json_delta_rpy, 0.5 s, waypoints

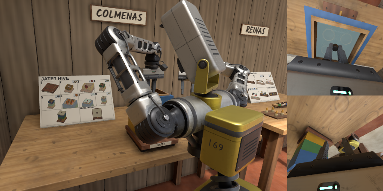R 324 -267 1057, -27 26 -93, -71 -70 1, 43. L 355 -21 1080, 0 -1 -100, 25 97 -1, 17. Base. Camera -301 548 1292, 75 -61 -25, -62 -79 4

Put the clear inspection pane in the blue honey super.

{"right": {"position": {"x": 0.2, "y": 0.2, "z": 0.1}}, "left": {"position": {"x": 0.0, "y": 0.0, "z": -1.5}, "grip": 0.31}, "base": {"forward": 0.1, "left": 0.0, "turn_left": 0.0}}
